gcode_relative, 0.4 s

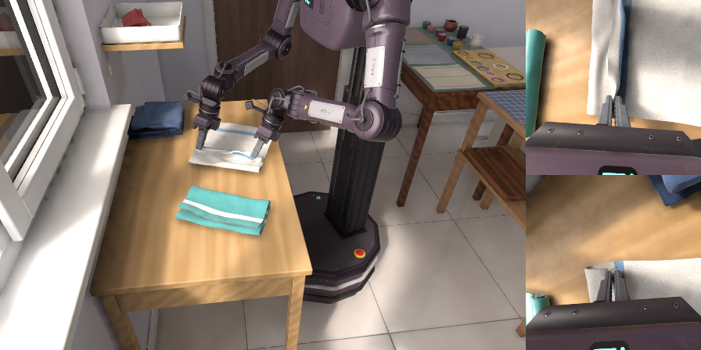R 497 -73 801, 33 5 -94, -57 -78 -24, 4. L 339 42 800, 43 -3 -90, -57 -78 -25, 4. Base. Camera 707 1032 1577, -29 -72 -64, -93 37 0

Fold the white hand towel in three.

T1 G91 G1 X0.2 Y-0.7 Z5.2 A-2.6 B2.0 C0.0 S23.9
T2 G91 G1 X0.0 Y-0.7 Z4.2 A-2.9 B1.8 C0.0 S24.1
